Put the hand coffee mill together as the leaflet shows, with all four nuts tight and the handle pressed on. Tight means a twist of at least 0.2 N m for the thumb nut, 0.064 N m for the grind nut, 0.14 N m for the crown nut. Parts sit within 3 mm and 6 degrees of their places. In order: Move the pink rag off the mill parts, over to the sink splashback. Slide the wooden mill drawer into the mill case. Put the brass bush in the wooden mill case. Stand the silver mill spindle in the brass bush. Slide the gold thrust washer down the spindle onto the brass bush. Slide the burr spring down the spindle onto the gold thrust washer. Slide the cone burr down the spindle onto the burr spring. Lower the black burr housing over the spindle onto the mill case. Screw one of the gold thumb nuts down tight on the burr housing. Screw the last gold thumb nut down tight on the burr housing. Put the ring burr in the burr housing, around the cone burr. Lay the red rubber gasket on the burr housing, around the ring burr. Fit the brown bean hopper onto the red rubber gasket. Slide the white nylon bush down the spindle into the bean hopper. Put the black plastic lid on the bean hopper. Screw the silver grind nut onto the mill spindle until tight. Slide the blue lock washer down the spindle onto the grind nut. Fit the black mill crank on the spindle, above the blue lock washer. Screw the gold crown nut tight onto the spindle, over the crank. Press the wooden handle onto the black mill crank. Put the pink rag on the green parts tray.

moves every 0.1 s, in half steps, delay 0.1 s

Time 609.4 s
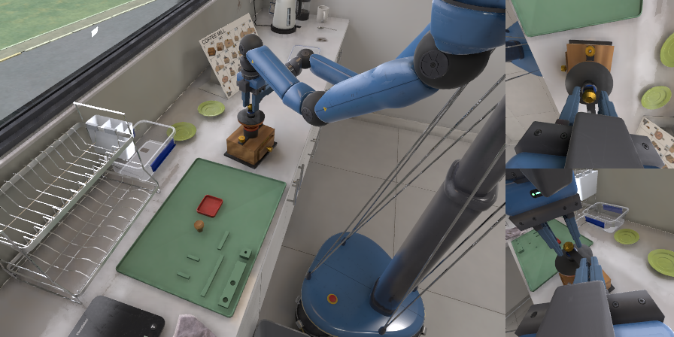C545 R506668512422541453449501586007e616648492 L499671494500600500418500557036e547628432

L502500500500392500500
L500500498500396500500
L500498498500416500500
L500498500500440500500
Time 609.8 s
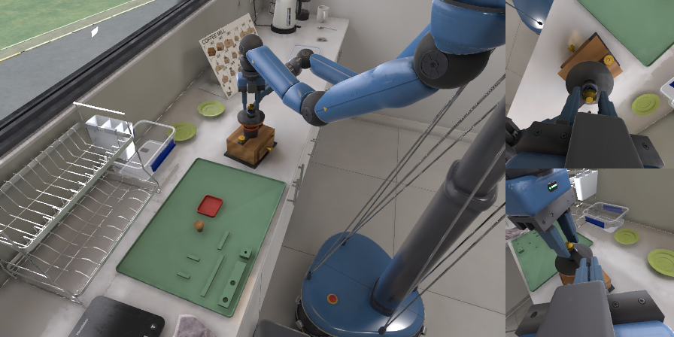C545 R506668512422541453449501586007e616648492 L499670494500600500402500482036e547628432

L500500500500468500500
L500500500500490500500
L502500500500498500500
hold
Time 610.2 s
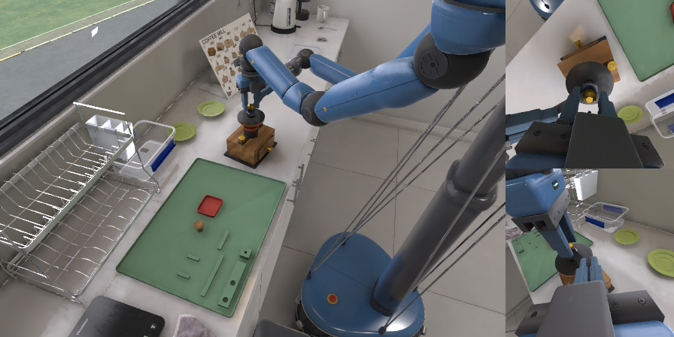C545 R506668512422541453449501586007e616648492 L499671494500600500408500462036e547628432

hold
L500498498500500500465
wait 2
L500500500
hold
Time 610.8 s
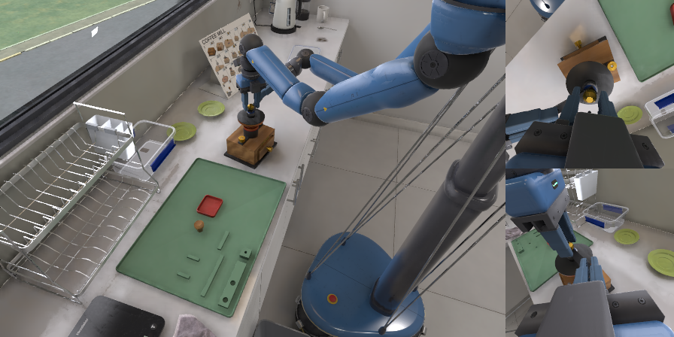C545 R506668512422541453449501586007e616648492 L499670494500600500408500462030e547628432

hold
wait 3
L500500500500504500500
L500500500500524500500
L500500500500548500500
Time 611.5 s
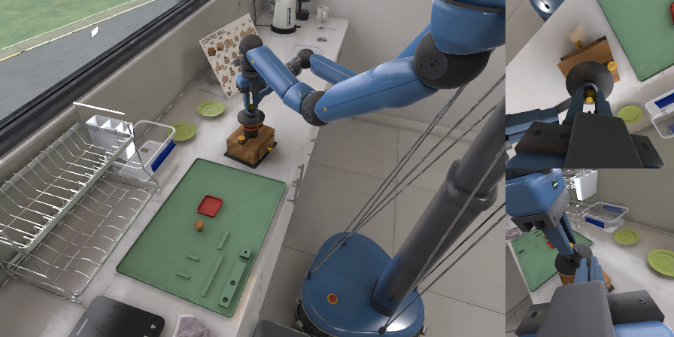C545 R506668512421541454449501586007e616648492 L499670494500600500406500465024e547628432

L500502500500574500500
L500502500502596500500
L500502500502606500500
L500502500500606502500
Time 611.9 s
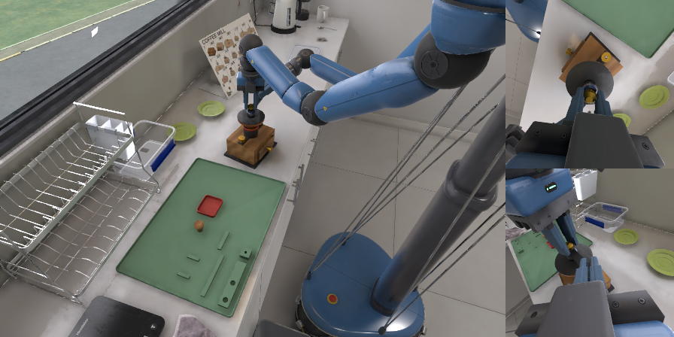C545 R506668513421541454449501586007e616648492 L499670494500600500401500515024e547628432

L500502500500606502500
L498500500500608500500
L498500500500608500500
L498500500502608502500
